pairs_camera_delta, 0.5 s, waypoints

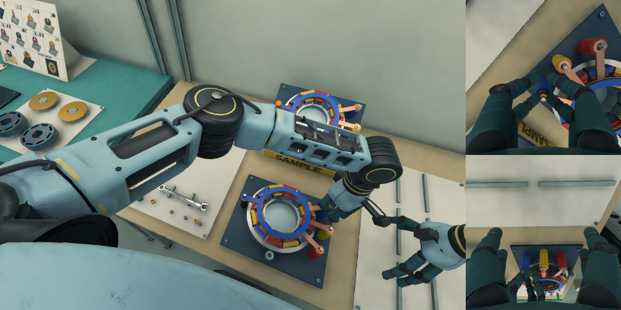R 380 219 505, -23 45 86, -38 77 -51, 112, tips 19 -66 132, 19 66 131, -19 66 131, -19 -66 131. L 268 146 567, 4 62 79, -91 34 -22, 8, tips 18 12 131, 19 -12 131, -19 -12 131, -19 12 131. Base. Camera 1530, 0 -55 -83

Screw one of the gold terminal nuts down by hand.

R: position x=+0 y=+0 z=-1 rotation rx=+0.2 ry=+0.4 rz=-0.2 thumb thumb_x=+0 thumb_y=+0 thumb_z=+0 index index_x=+0 index_y=+0 index_z=+0 middle middle_x=+0 middle_y=+0 middle_z=+0 ring ring_x=+0 ring_y=-1 ring_z=+0 | L: position x=-9 y=+1 z=+0 rotation rx=+0.0 ry=+14.2 rz=+21.4 grip=+1 thumb thumb_x=+0 thumb_y=+1 thumb_z=+0 index index_x=+0 index_y=-1 index_z=+0 middle middle_x=+0 middle_y=+6 middle_z=-2 ring ring_x=+0 ring_y=-6 ring_z=-2 | base forward=+0 left=+0 turn_left=+0.0
